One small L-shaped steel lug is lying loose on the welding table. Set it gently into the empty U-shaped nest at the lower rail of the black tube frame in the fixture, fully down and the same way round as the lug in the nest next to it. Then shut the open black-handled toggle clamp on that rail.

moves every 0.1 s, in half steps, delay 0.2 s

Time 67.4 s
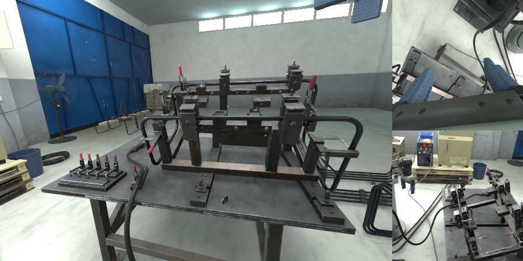C514 R547483313500600500415500447094e525435309

hold
R498516510
R492542529
R485568548500498500500
R482588561
R478600570500496500500
R479602571500496500500
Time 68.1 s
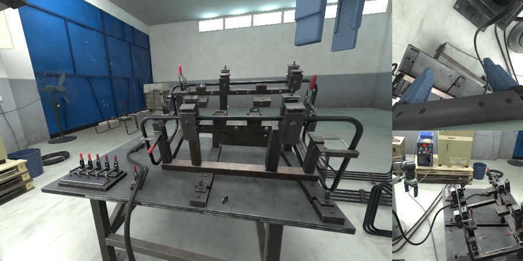C514 R545496323500600500416500446094e522447317

R479600571500496500500
R479602571500496500464
R480600574500496500500
R482596571500496500500
R480602574500496500500
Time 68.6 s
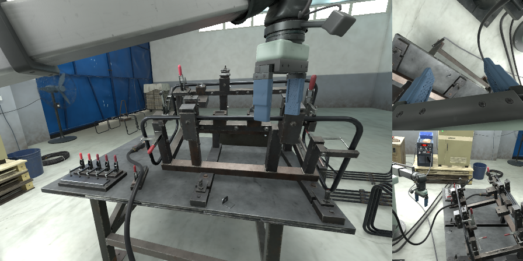C514 R539524342500600499418500443094e516473335

R479598571501496498500
R480598574503496500500
R482598571502496501500
R481600575500494500500
R483598573
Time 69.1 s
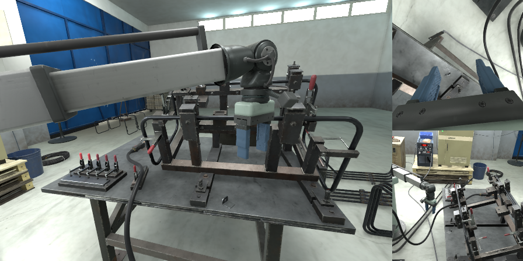C514 R534549360500600500420500440063e512493349

R483596573500496500500
R483598576500496500500
R483594576500496500500
R484598579500496500500
R486594576501496498500
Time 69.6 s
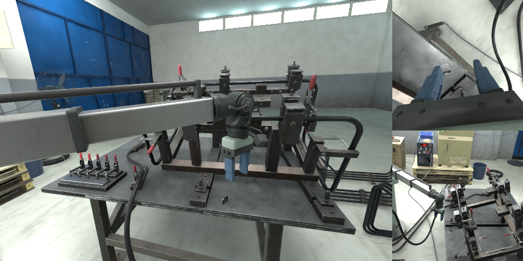C514 R529580383500600499423499437058e507523372

R487596581
R489586575502498501500
R492576570502496501500
R497562564
R500542549
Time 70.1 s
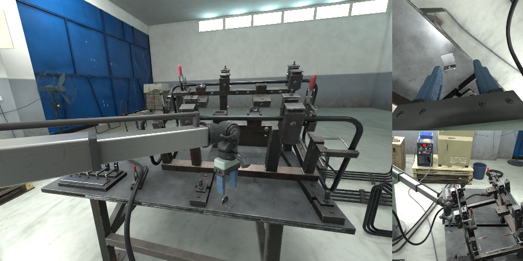C514 R526602402500600500424500434058e505541388

R501522533500500500500
R502508511
R500502503
hold
hold
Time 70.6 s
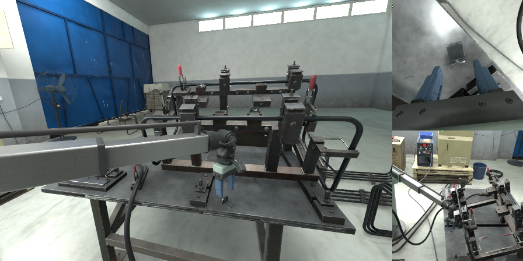C514 R526610412500600500425500434058e505550398

R500516500500496500500
R501540498500492500500
R501550498500494500500
R501542498500496500500
R500526500
hold
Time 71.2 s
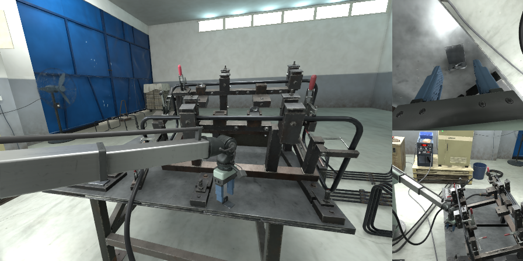C514 R526618412500600500428500431058e506559398

hold
R500500500500500500460
R500500500500500500460
R500500500500500500460
hold
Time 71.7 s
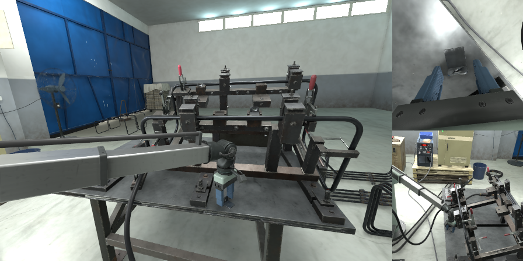C514 R526621412500600500428500430058e505560398

R500500500500500500460
R500500500500500500460
hold
hold
hold
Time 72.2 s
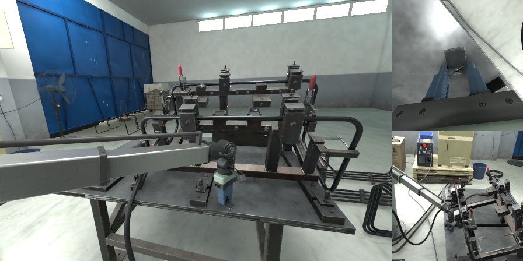C514 R526621412500600500428500430035e505560398

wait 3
R500472490
R498442479500502500500
R498416474503510500500
R500398476506518499500
R501388478507522500500
R501384481508526499500
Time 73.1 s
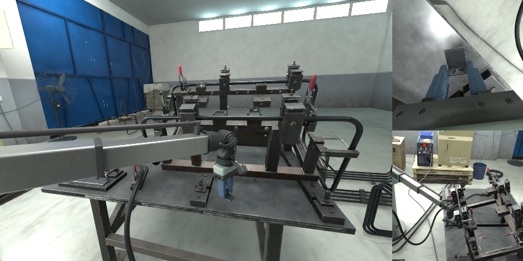C514 R526607407500600502425501434035e505550394

R502386487508528499500
R502384490510530500500
R503388495510532502500
R503386500510534502500
R504382505512534501500
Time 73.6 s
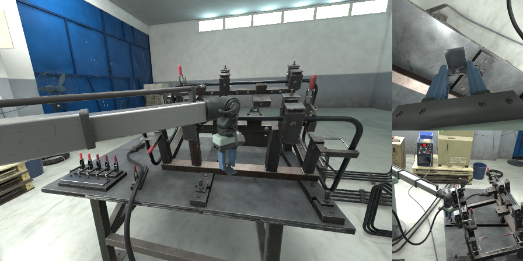C514 R526572403502599511409507460035e504516384

R500386510512534504500
R499388519512534504500
R500386527512534504500
R500392539511530505500
R496398551511528505500
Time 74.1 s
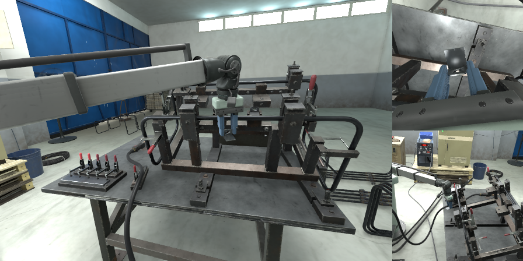C514 R527539407505598521400507493035e503487383

R493412569511528505500
R491428582511526505500
R491460589509520504500
R489484585508516503500
R492508563503510502500
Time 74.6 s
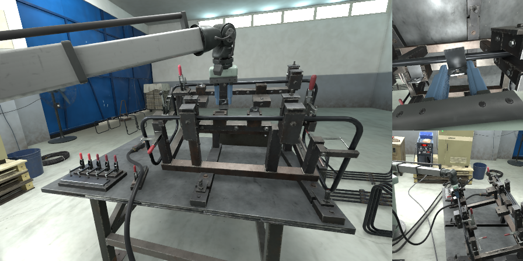C514 R525519424506596528401502516035e502471393

R494518543
R499514519
R499504504
hold
hold
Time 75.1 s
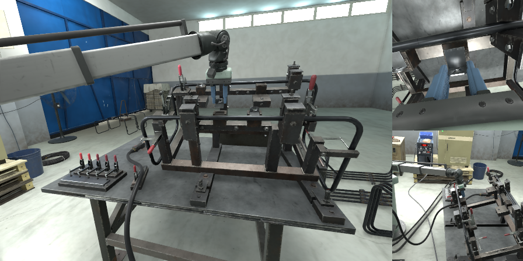C514 R524520437507595530402500522035e500471406

R500514500
R500526500
R502530501
R500526503
R500520503
R500514503
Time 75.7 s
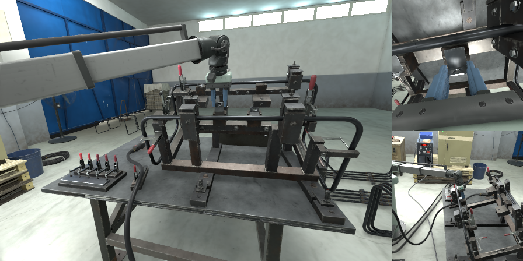C514 R524526437507595530402500522035e500477406

R502510504
R502508504
R500508503
R499508502
R499504502
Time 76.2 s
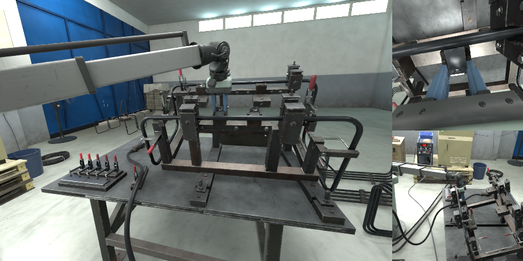C514 R524529438507595530402500522035e500480407

hold
hold
R500502500500500500513
hold
hold
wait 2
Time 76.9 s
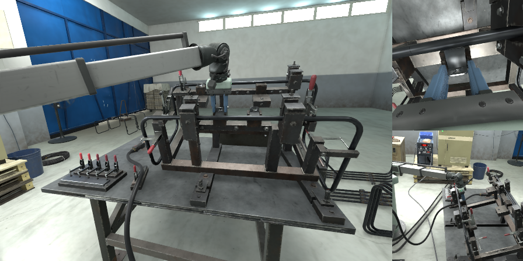C514 R524530438507595530402500522047e500480407

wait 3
R497474493
R490444486
R473420486
R456410493497500500500
R435416508494500501500
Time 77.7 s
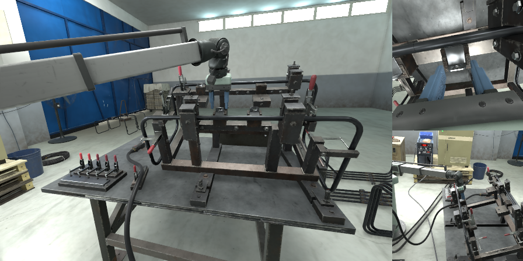C514 R523522436507595530402500522048e497470405

R418426526493500503492
R412440538493500503500
R412450545494502501500
R410456552494502501500
R411464557493500503500
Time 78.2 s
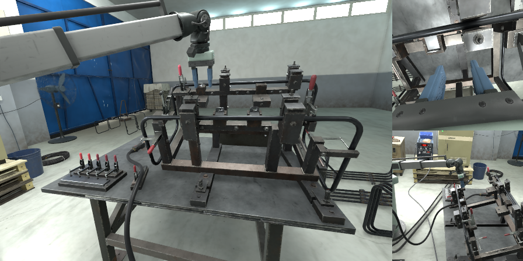C514 R502501442506597525403500522040e478452414

R412466565493500503500
R416470571493500503500
R421480577493500503500
R430496583494500501500
R448530581494500501500
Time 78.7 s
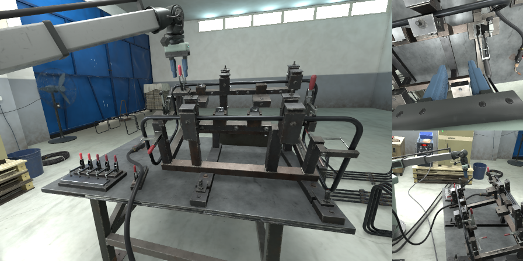C514 R480492458505598520403500523040e461444430

R468560573
R488576552499500502500
R496572529
R501560516
R500542507
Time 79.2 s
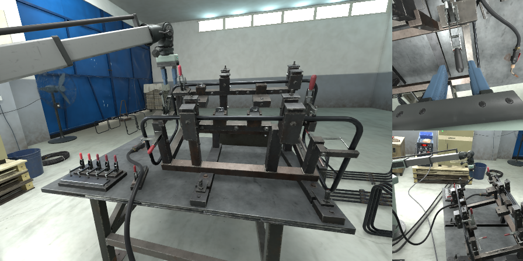C514 R468504478504599515403500523040e451457451

R500522503
hold
hold
hold
R500500500
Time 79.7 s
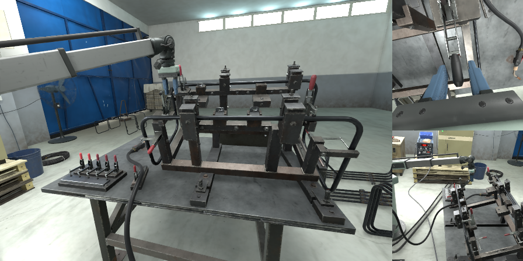C514 R468512480504599515403500523040e451462452

R500500500500500500460
hold
hold
hold
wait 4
R500496497504500498500
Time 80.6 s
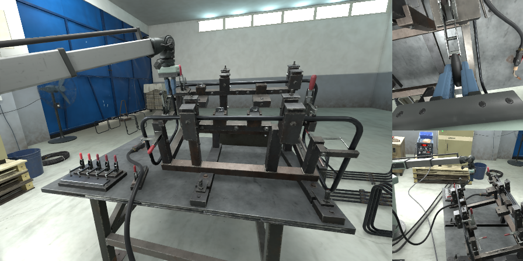C514 R469512480504599515403500523018e451462452

R499490492512500496500
R497484483523500494500
R494478477535500493500
R492476470540500492500
R491478467541500490500
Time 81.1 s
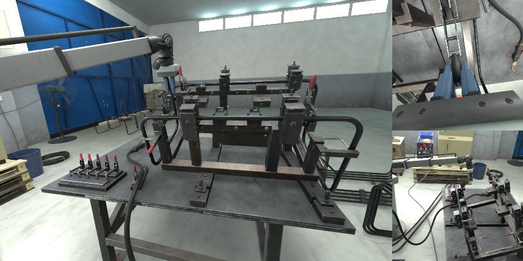C514 R468509477507596529403500523017e448462440

R491482464540500492500
R490484461541500490500
R492488460541500490500
R490492459540500492500
R490496461539500490500
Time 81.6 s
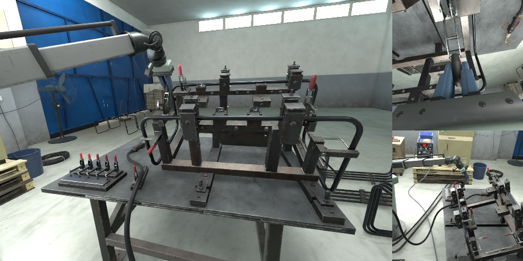C514 R466504468515574565403500523017e440470410

R490500461537500492500
R491502464535500493500
R494504471529500494500
R493504478521500495500
R496504485512500496500
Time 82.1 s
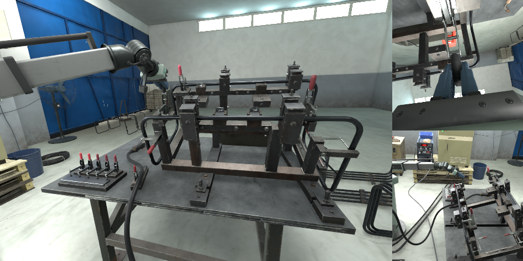C514 R463503458520543588403500523017e433486389

R497504490506500499500
R499504494502502501500
hold
R498504496500500500500
hold
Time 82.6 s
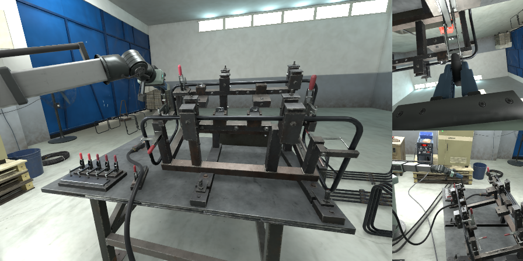C514 R463503455522533592403500523017e432489386

hold
R500502497500500500523
R498502496
R495496479
R490486461
R485472441
R484460425
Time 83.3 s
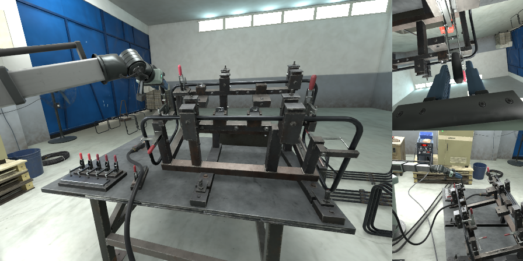C514 R462502451522533592403500523040e431488382

R483454427
R485456438
R491464457
R494476474
R498486489
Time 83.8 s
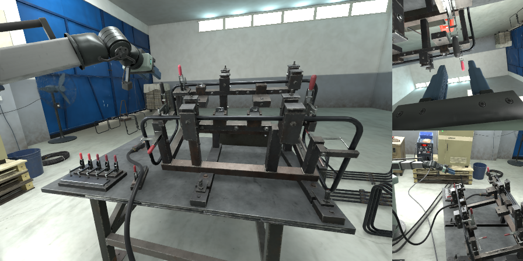C514 R457491433522533592403500523040e426479366

hold
hold
hold
hold
hold
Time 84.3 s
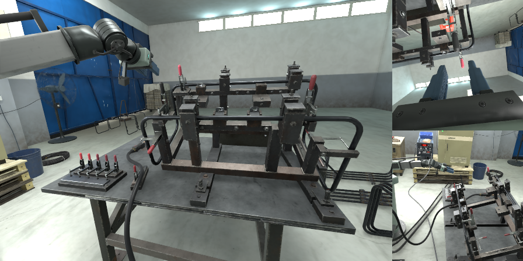C514 R457489432522533592403500523040e426477364

hold
hold
hold
hold
hold
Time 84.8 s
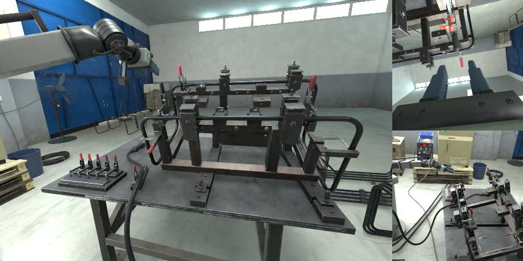C514 R457489432522533592403500523040e426477364

done
